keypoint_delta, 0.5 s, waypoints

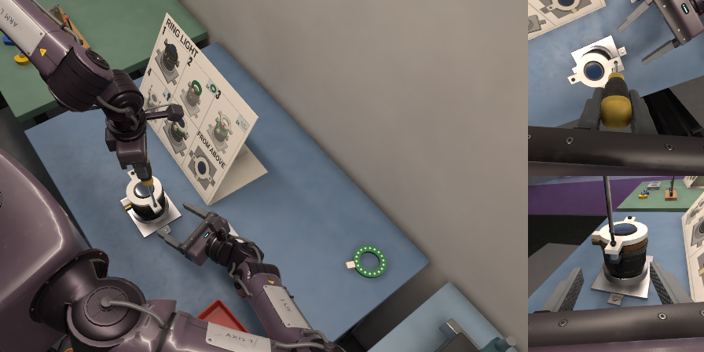R -170 964 478, -80 22 57, 58 0 82, 80. L -219 782 510, 0 100 0, 16 0 -99, 28. Base. Camera 1937, 3 85 53, 100 -4 0

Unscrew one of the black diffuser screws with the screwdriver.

R500500500 L500499500496499528505499472 B500500500
